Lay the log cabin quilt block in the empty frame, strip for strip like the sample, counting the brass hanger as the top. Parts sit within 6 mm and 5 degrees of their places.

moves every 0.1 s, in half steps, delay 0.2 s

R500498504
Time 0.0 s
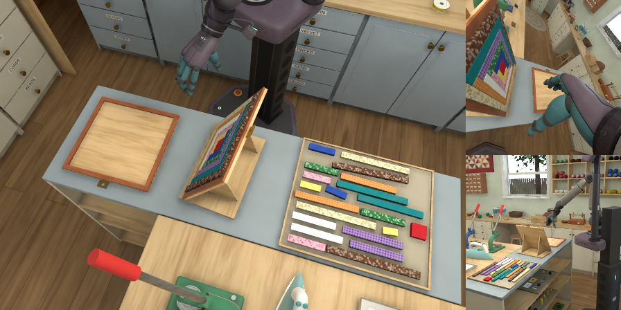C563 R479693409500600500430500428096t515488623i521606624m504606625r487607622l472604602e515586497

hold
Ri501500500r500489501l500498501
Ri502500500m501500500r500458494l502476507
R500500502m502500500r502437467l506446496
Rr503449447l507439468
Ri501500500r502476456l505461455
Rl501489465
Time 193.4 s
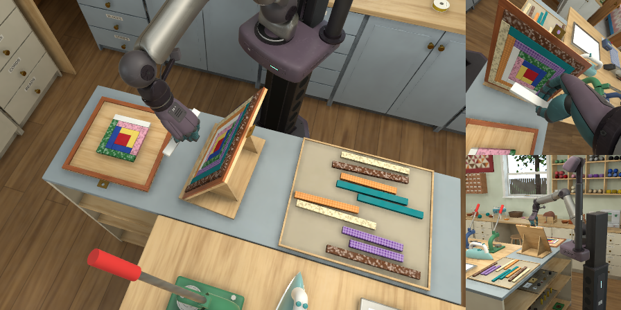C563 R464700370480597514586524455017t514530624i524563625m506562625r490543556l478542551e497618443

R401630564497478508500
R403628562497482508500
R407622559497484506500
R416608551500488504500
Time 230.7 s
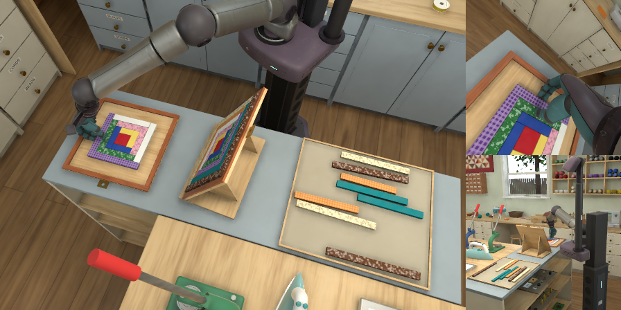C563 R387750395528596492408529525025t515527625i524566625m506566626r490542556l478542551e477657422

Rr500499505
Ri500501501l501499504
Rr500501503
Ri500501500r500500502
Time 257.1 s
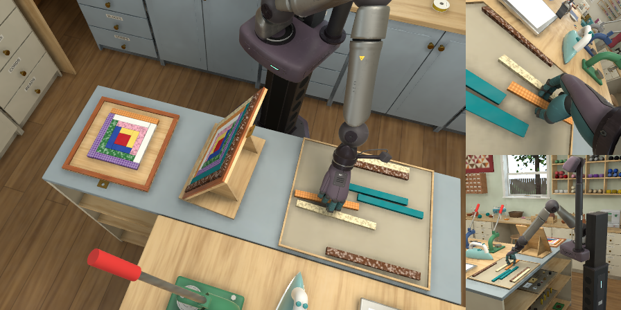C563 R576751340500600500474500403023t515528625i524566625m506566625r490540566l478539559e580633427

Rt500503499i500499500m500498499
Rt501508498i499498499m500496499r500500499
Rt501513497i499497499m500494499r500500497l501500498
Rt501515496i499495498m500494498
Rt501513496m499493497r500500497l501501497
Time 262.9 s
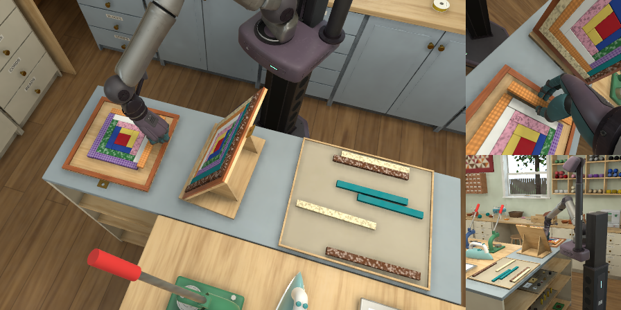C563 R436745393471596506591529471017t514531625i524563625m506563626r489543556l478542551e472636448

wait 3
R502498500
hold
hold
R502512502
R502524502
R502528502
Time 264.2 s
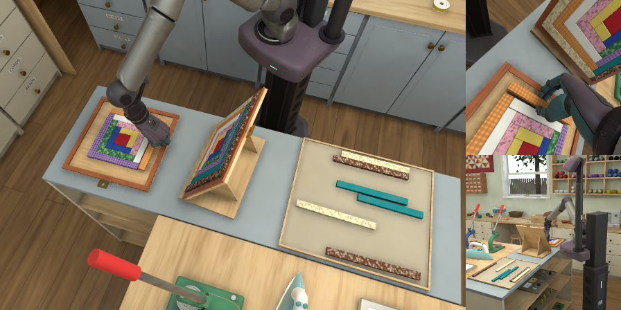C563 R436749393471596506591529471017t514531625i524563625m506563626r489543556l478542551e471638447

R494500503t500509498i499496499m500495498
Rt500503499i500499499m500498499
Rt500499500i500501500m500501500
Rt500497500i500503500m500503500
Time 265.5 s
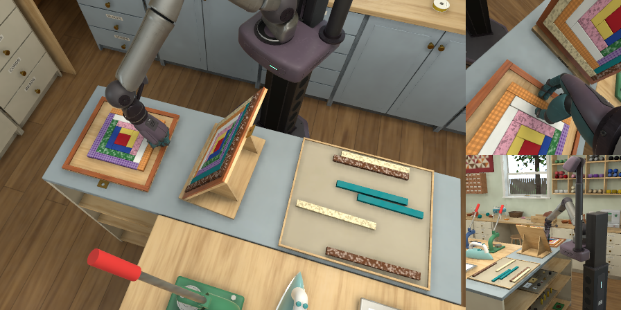C563 R435750393471595506591530471026t514526625i524567625m506567625r490542558l478542554e470639447

Rm500501500r500499501l501499500
Rr500499501
R502492502l501499501
R502482502
R510468499r500500501e516480498
R523454494500502500500t501500500m500499500r500500502l500500502
R544436487500506498500r500499503l501499503
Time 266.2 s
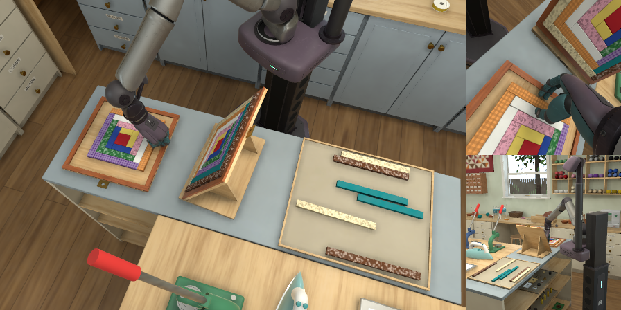C563 R435749393471595506591530471026t514526625i523567625m506568625r490541561l478540555e471639447

R566418481500510498500r500499503
R585396475498514498500r500500502l500500502
R600380470498518496500t500501500r500500502l500500502
R606368469498522496500l500500501
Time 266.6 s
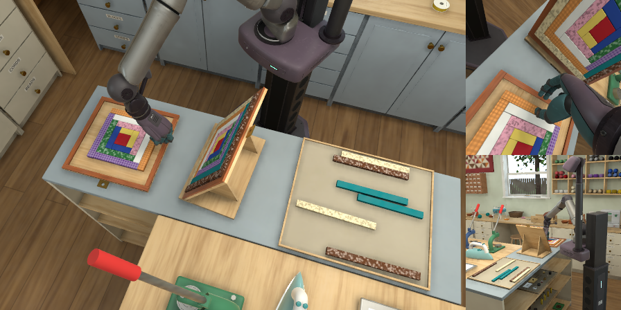C563 R440740391472596506591529469026t515526625i523567625m506567625r490540564l479539558e476632447

R610364465499524494500
R610362465499528494500
R610364465499530494500
R608364465497532494500
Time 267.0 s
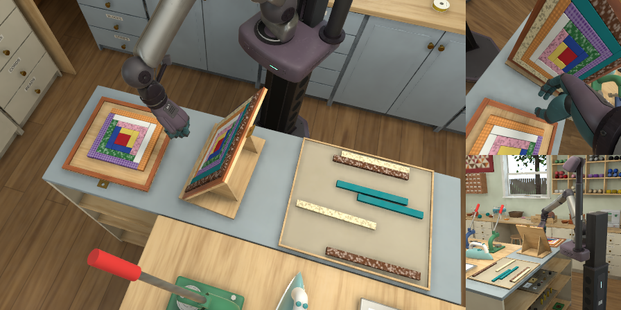C563 R457719386474596509587527459025t515527625i523567625m506567625r490540566l478539559e490618452

R608364465497534494500
R608364463497536494500
R613366462497538494500
R619374458495538493500
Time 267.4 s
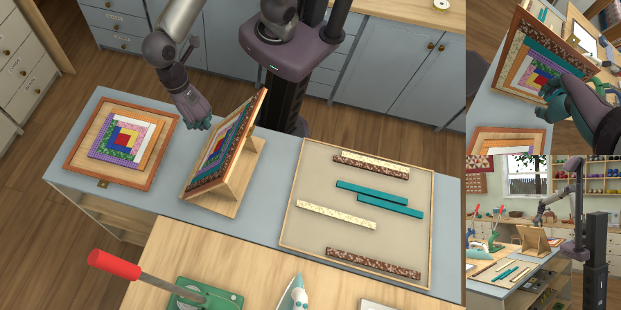C563 R475697380479597511579524443025t515527625i523567625m506567625r490540566l478539559e504609457

R625384455495540493500
R638412450495540493500
R648448447495540493500
R655492446493542493500
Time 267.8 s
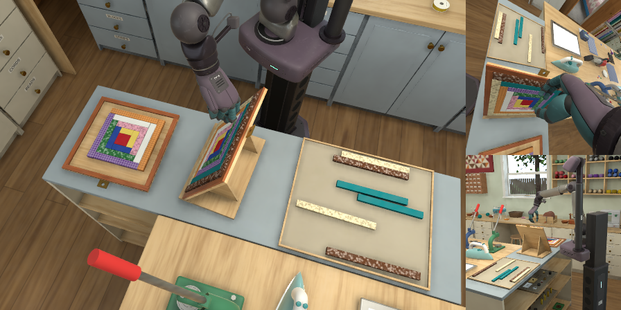C563 R495676373485598513566520427025t515527625i523567625m506567625r490540566l478539559e517603463

R654532448492542495500
R650564452492542495500
R645584457490542495500
R641596461490542495500
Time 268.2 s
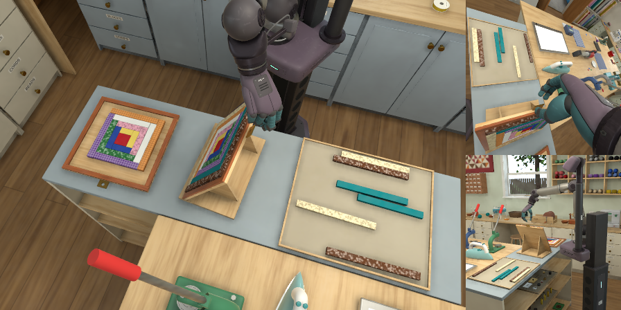C563 R519672363491599513547516413025t515527625i523567625m506567625r490540566l478539559e525602464

R639602462490540497500
R639606464490540497500
R639608464490538497500
R639608464490538499500
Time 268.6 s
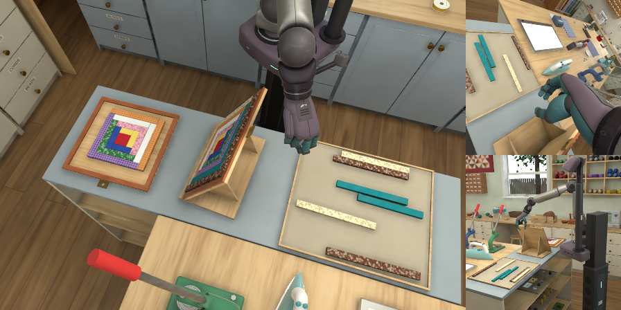C563 R543687356496599511525512404024t515527625i523567625m506567625r490540566l478539559e528602459

R639606464492536499500
R641606465492534499500
R641604465492534501500
R640604467492532501500
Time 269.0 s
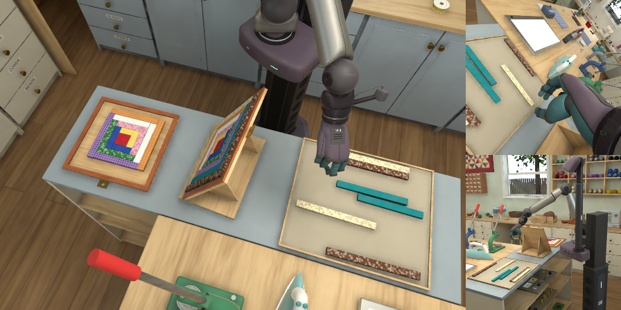C563 R566704349499600507504507400024t515527625i523567625m506567625r490540566l478539559e539606446

R640602467492530501500
R640602467492528501500
R638600466492524501500
R628592469494520501500
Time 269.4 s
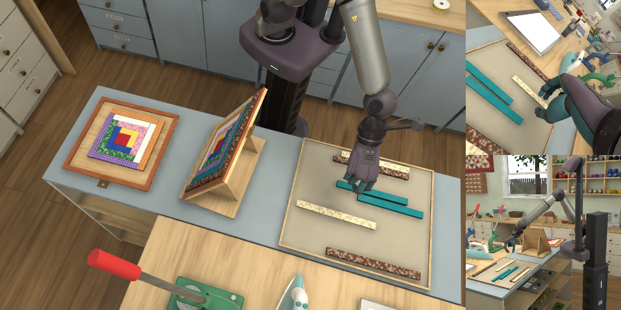C563 R589721343501600504486504401024t515527625i523567625m506567625r490540566l478539559e561616434

R613580474496516502500
R591562479496512502500
R570548485496508500500
R547530491498506500500
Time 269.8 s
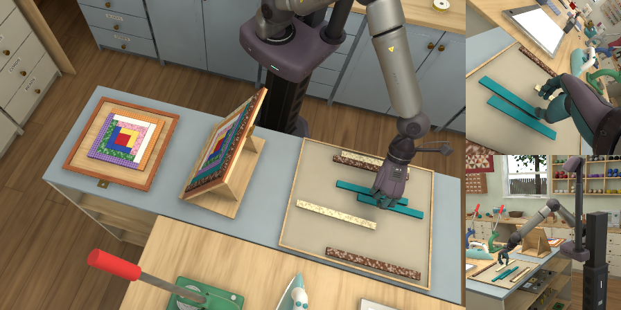C563 R611737337500600501474501404024t515527625i523567625m506567625r490540566l478539559e581633427

R525516495
hold
hold
hold
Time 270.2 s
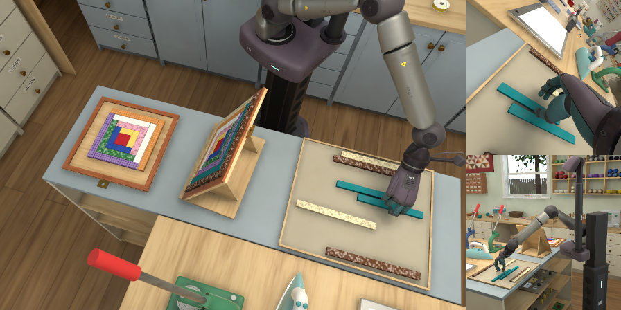C563 R620743335500600500470500405024t515527625i523567625m506567625r490540566l478539559e587642425

hold
hold
hold
R496498502
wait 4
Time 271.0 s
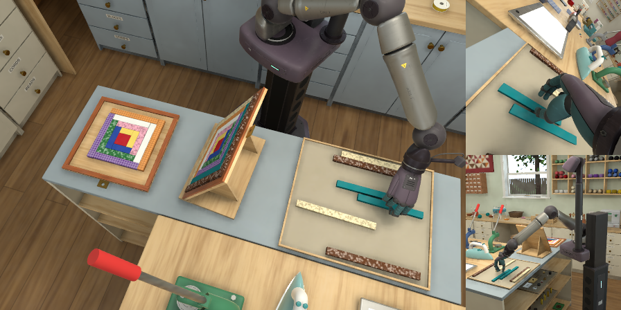C563 R621744334500600500470500405024t515527625i523567625m506567625r490540566l478539559e588642425

R498512502
R498526500
R498532500
R498526500
R498516502
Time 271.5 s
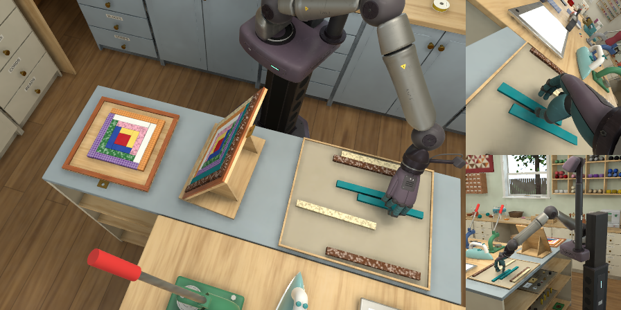C563 R620745334500600500470500405024t515527625i523567625m506567625r490540566l478539559e588643424

R498506502
R498500498
R497500492
R495500487
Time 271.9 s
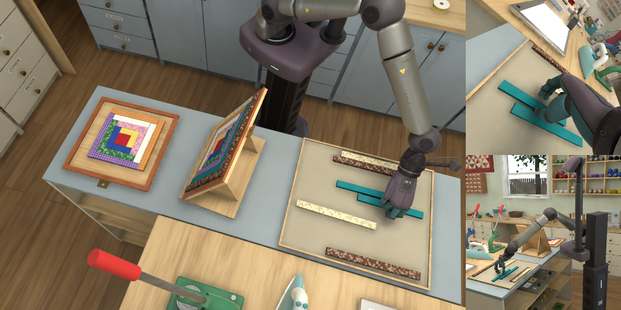C563 R620749334500600500470500405024t515527625i523567625m506567625r490540566l478539559e589645424

R494500485
R493500487
R493498491
R496498496t500500499
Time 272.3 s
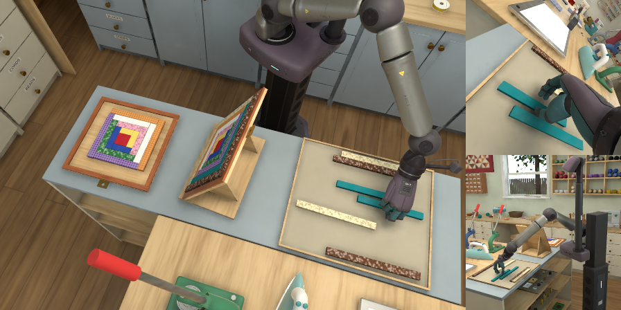C563 R620749332500600500470500405025t515527625i523567625m506567625r490540566l478539559e588646423

hold
R498492500
R500484502t500498500i500502500m500501500
R501474510
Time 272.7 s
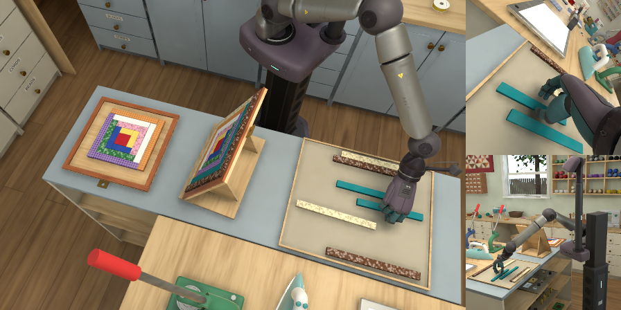C563 R619749331500600500470500405025t515527624i523567625m506567625r490540566l478539559e588647422

R504470519
R504476519
R503484510
hold
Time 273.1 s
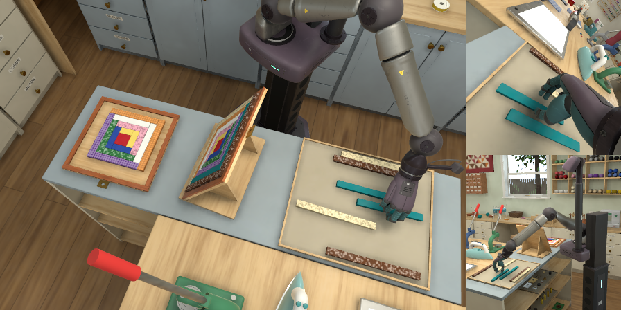C563 R619746332500600500470500405028t515525624i524569625m506568625r490540566l478539559e587645423

hold
R500500504500496500500i500501500
R499506508498492500500t500504499i500499500m500498499
R499514508498492500500t500501500m500499500
R500520504t500503499i500499500m500498499
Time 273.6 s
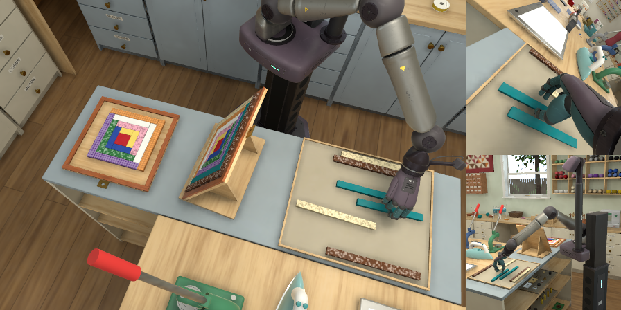C563 R620744333500600500470500405028t515525624i524569625m506568625r490540566l478539559e587643424

R498524502t501506499i500498500m500497499r500501498l501501498
R498526502t501510498i500497499m500495498r500500497
R498522502r500500497l501500497
R500514502t499494502i500501501m500504502r500500502l500500501
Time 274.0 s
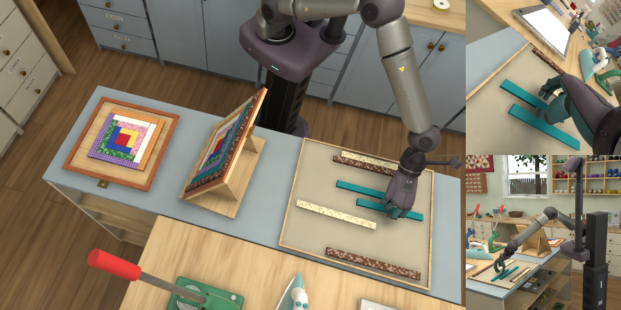C563 R620747333500600499473499404023t515529623i523568625m506566624r490540565l479539559e588644424

Rr500500502
Rt499489502l500500502
Rt500496501i500495500m500495500r500500501
Rt500501500i500494500r500500501
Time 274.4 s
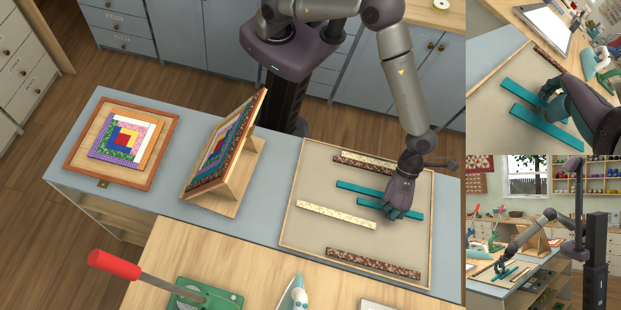C563 R620750333500600499473499404021t515530624i524567625m506566625r490540565l479540558e589646423

Rt500501500i500494500m500494500
Rt500501500i500494500m500495500
Ri500494500m500495500
Ri500499500m500497500
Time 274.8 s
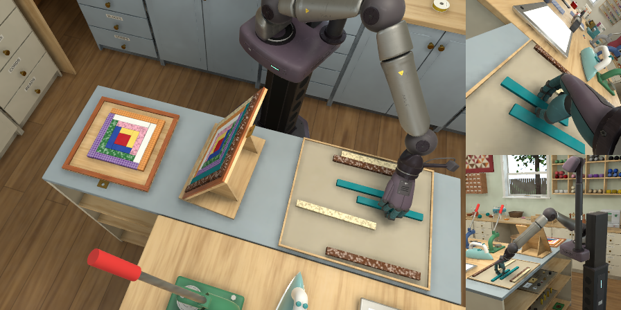C563 R620750333500600499473499404020t515527625i524562626m506562625r490540566l479539559e589646423

Rt501507499i500498499m500499499
Rt501512497i499497498m500497498r500500498l500500498
Rt501515496i499494498m500496497r500500497
Rt501513497m500495498l501500497
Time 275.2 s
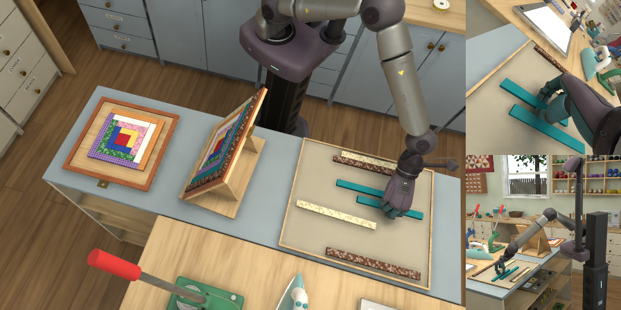C563 R620750333500600499473499404018t515526625i524560626m506560626r490540566l479539559e589646423

Ri499492498m500493497r500500497
Rr500500497l501501498
Rl500500498
Rt501513497m499494498r500500497l500500498
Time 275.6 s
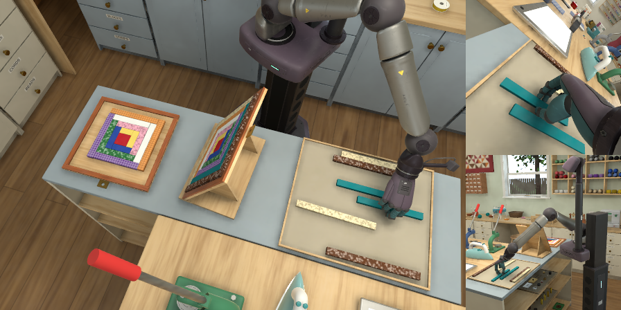C563 R620750333500600499473499404016t515528624i524560626m507559625r490540562l479540556e589646423

hold
Rr500501497l500501498
hold
R500502504
Rr500501498l500501498
hold
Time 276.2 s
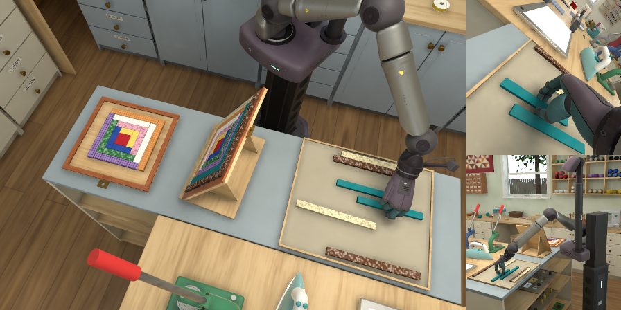C563 R620750333500600499473499404016t515528625i524559626m506559626r490541557l478541552e589646423

hold
R500494504r499502499
R500484504
R500466502
R498446502t501510497i499495498m500496498
R498436502t501509498i499496498r500499502l501500501
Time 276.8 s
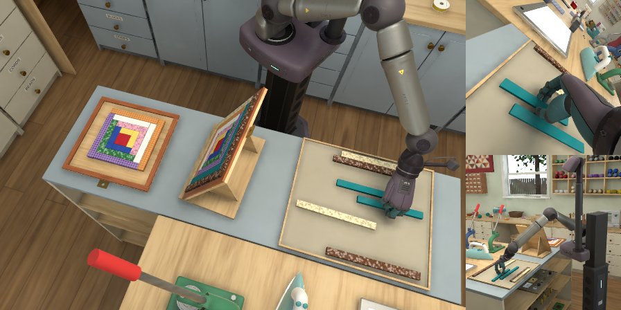C563 R620749334500600499473499404016t515528625i524559626m506559626r490543556l478542551e589645424

R498438502r500499503l501499502
R498456502
hold
R498490502
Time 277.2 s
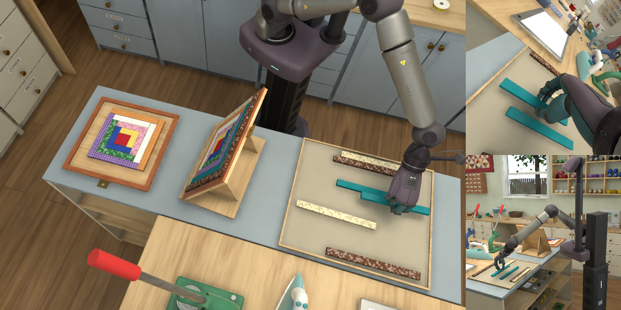C563 R620740334500600499474499404016t515527625i524559625m507559625r490542558l479541552e586640425

Ri499496499m499497499r500500501l500500501
hold
hold
R482484502
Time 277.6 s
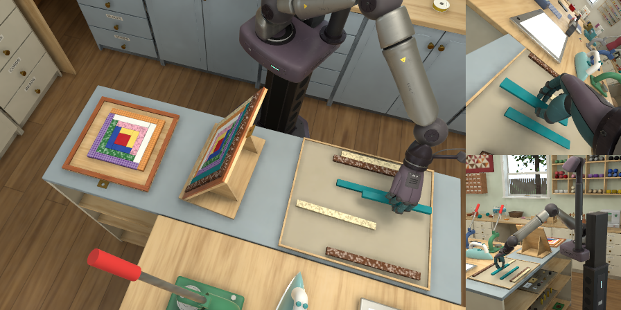C563 R620738334500600499473499404016t515527625i524559625m506559625r490542559l478541553e585639426

R462466502502500500500
R433440503
R413420505502498498500
R393404507502498498500
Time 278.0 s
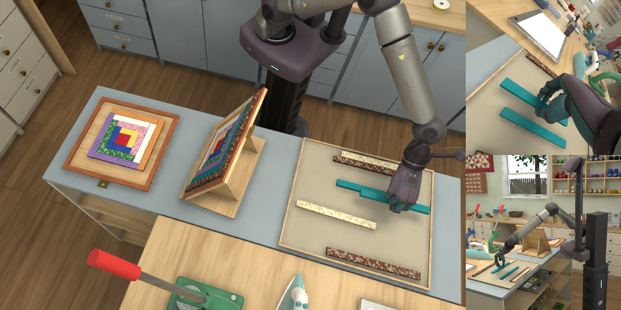C563 R617735334500600500473500404016t515528625i524560626m506559626r490542559l478541554e584637426

R377394507504500498500
R368388508
R364388508504500498500
R364388510506500499500
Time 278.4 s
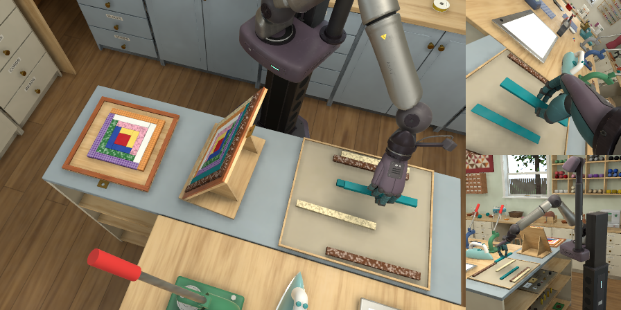C563 R599720334501600501474501404016t515528625i524560626m506559626r490542559l478541554e572625430

R360390511
R360392513506500499500
R358396515506500499500
R356400515506500499500
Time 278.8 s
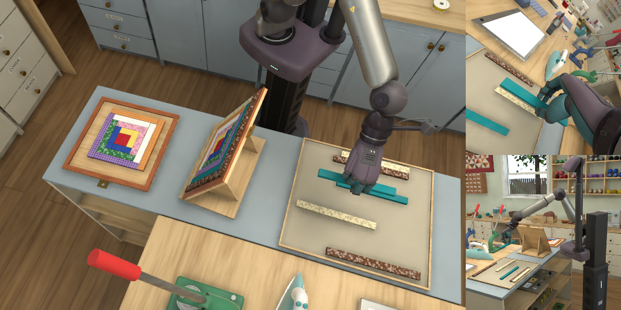C563 R577702335502600504474504404016t515528625i524560626m506559626r490542559l478541554e556613437

R353402517506500499500
R351408518506498499500
R349412520506498499500
R345420522506500499500
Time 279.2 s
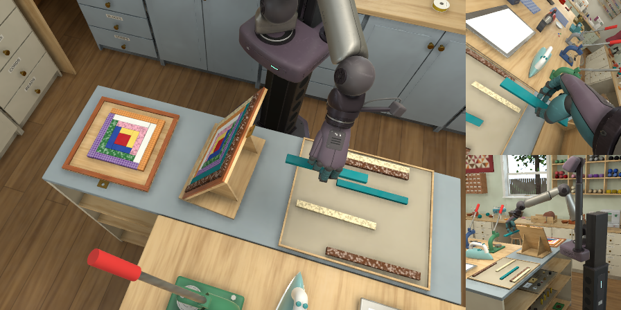C563 R553686338502600507474508404016t515528625i524560626m506559626r490542559l478541554e543607445

R341426523508500499500
R336438527508500499500
R334448529508500499500
R332462530506500499500
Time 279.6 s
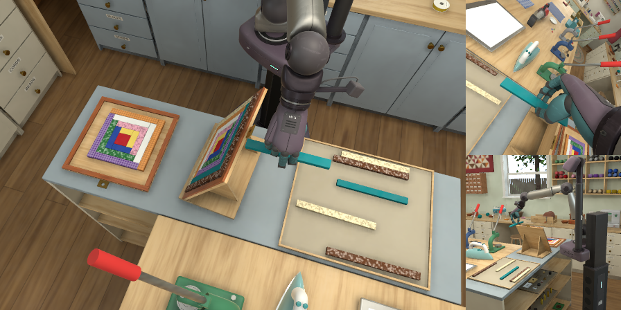C563 R527673341503599511474512404016t515528625i524560626m506559626r490542559l478541554e534605450

R330476532506500499500
R329496534506500499500
R329512534506500499500
R331532534506500499500
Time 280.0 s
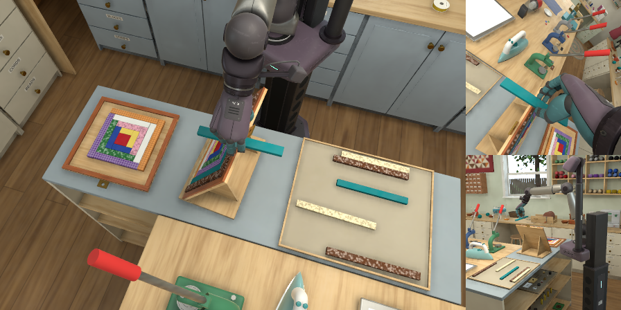C563 R500667345504599515474516405016t515528625i524560626m506559626r490542559l478541554e527605450

R335546535506500499500
R341564535506500499500
R349578536506500499500
R355592535506500499500
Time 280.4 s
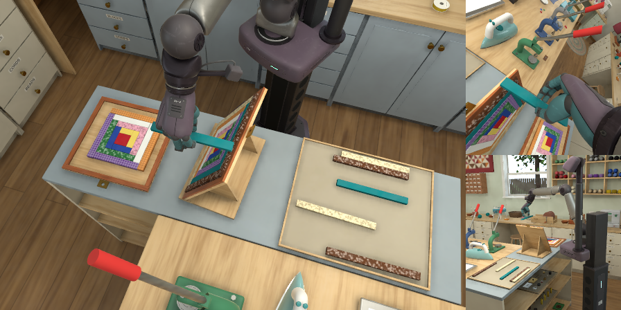C563 R472672350505598519475520405016t515528625i524560626m506559626r490542559l478541554e517609446

R362600534506500499500
R368610530
R374616529504500498500
R378624527504500500500
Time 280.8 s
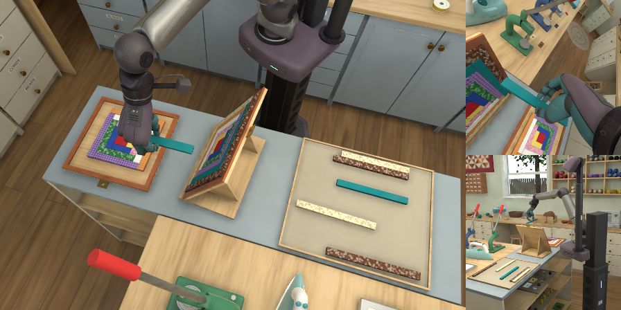C563 R448688356506597523475524406016t515528625i524560626m506559626r490542559l478541554e504616440

R384628528504500500500
R391632527504500500500
R395634525504500500500
R401636524504500500500
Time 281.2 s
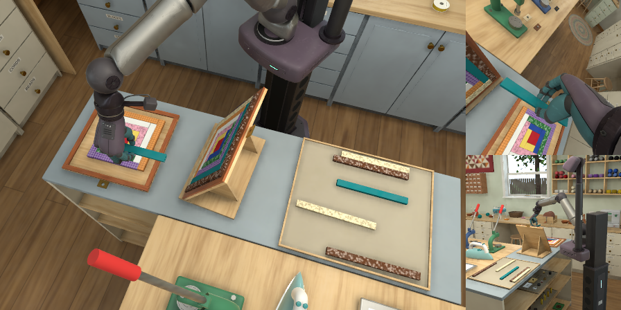C563 R428708360507596525475526407016t515528625i524560626m506559626r490542559l478541554e490627435

R407632522
R419620520502500500500
R432604517
R448580513
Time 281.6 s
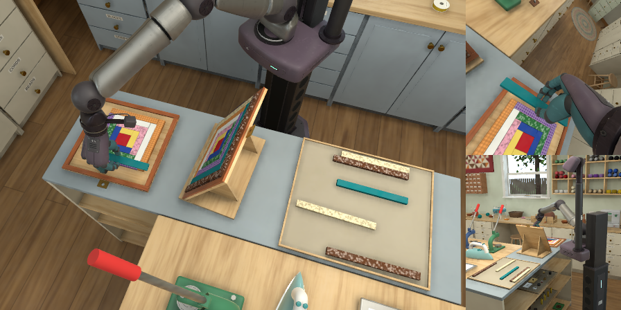C563 R412730363507596528476529407016t515528625i524560626m506559626r490542559l478541554e477644431

R463558510500500500500
R479534508
hold
hold
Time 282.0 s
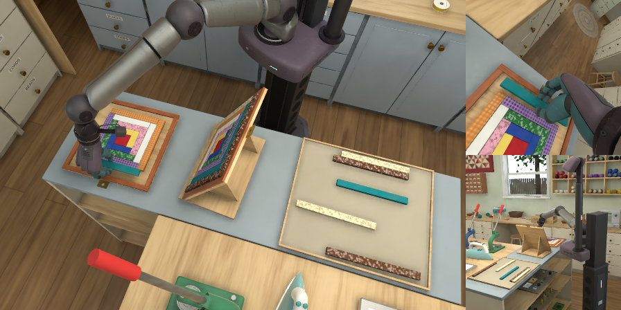C563 R403743365508596528476529408016t515528625i524560626m506559626r490542559l478541554e469659430

hold
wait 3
R504496500
hold
hold
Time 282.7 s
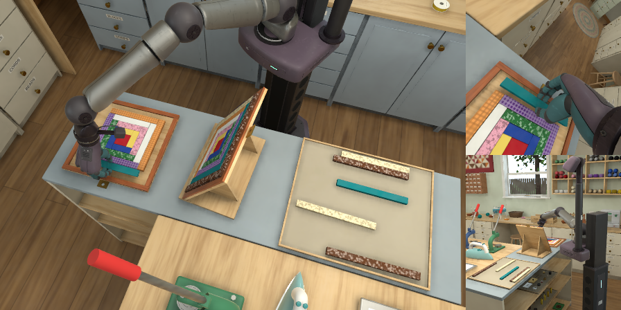C563 R403745365508596528476529408016t515528625i524560626m506559626r490542559l478541554e468662430

hold
hold
R504514504
R503526506500498500500
R503532506
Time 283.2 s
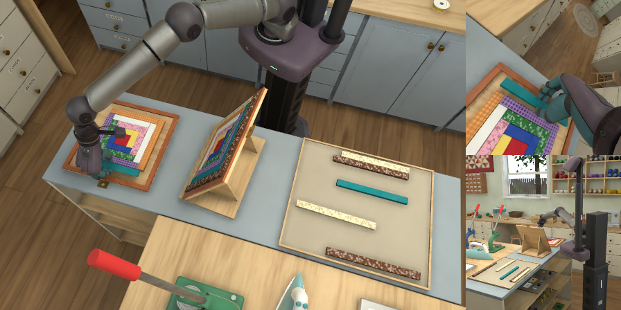C563 R403745365508596528476529408016t515528625i524560626m506559626r490542559l478541554e468661430

R501526506
R501514506
R503506508
R505500509
